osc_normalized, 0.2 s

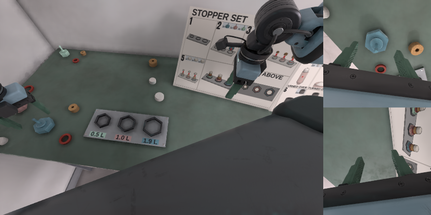R 376 -349 119, 0 0 -100, 78 -63 0, 60. L 522 320 68, 0 0 -100, 37 -93 0, 79. Base. Camera 176 -24 456, 51 -18 -84, -34 -94 0

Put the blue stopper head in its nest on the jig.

[0.000, 0.000, 0.000, 0.000, 0.000, 0.000, -0.09, -0.002, 0.003, -0.156, 0.000, 0.000, 0.000, -0.44, 0.000, 0.000, 0.000]
